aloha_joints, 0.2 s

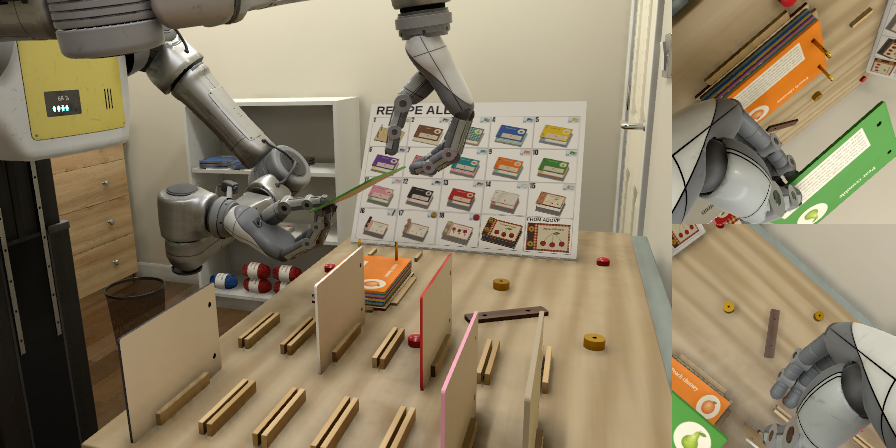R joints 83 32 -62 75 84 -92 52, 710 -61 1085, -54 1 -84, 84 11 -53, 24, tips 15 30 134, 25 70 135, 7 70 135, -12 68 131. L joints 40 19 -87 104 -43 -98 -87, 564 -3 993, 87 1 50, -50 -9 86, 0, tips 17 -42 134, 25 -57 136, 7 -55 135, -11 -53 131. Torso joints 771. Base. Camera 912 -821 1198, -36 90 -25, 93 36 -4
[0.704, 0.326, -1.518, 1.807, -0.745, -1.716, -1.516, 0.00, 0.017, -0.042, 0.134, 0.025, -0.057, 0.136, 0.007, -0.055, 0.135, -0.011, -0.053, 0.131, 1.448, 0.565, -1.085, 1.301, 1.466, -1.614, 0.912, 0.23, 0.015, 0.030, 0.134, 0.025, 0.070, 0.135, 0.007, 0.070, 0.135, -0.012, 0.068, 0.131, 0.771, 0.000, 0.000, 0.000]

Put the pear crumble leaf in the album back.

[0.685, 0.309, -1.485, 1.866, -0.609, -1.728, -1.575, 0.00, 0.018, -0.057, 0.128, 0.023, -0.047, 0.132, 0.006, -0.052, 0.133, -0.011, -0.050, 0.130, 1.396, 0.665, -1.097, 1.362, 1.385, -1.527, 0.858, 0.23, 0.015, 0.031, 0.134, 0.025, 0.070, 0.135, 0.007, 0.070, 0.135, -0.012, 0.071, 0.131, 0.774, 0.000, 0.000, 0.000]
